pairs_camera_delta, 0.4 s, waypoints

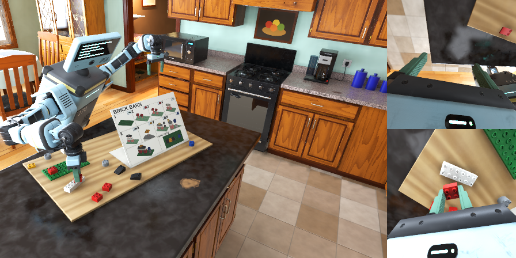R -494 202 1154, -7 89 46, -25 -46 85, 31. L -260 -393 1854, -8 88 46, -62 32 -71, 110. Base. Camera 831, 7 -88 -47

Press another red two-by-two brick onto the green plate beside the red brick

R: position x=-61 y=-40 z=+67 rotation rx=+2.1 ry=-15.7 rz=-7.9 grip=-31 | L: position x=+1 y=+0 z=+0 | base forward=+0 left=+0 turn_left=+0.0
